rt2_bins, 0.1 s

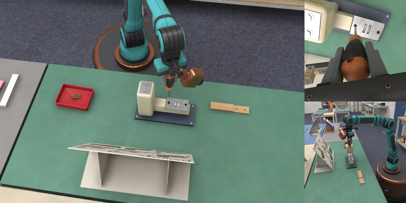R 722 288 240, 0 0 -100, -46 89 0, 33. Camera 1518 351 1295, -54 -9 -83, -14 99 -2

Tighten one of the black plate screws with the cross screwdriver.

0 129 129 128 127 129 88 252
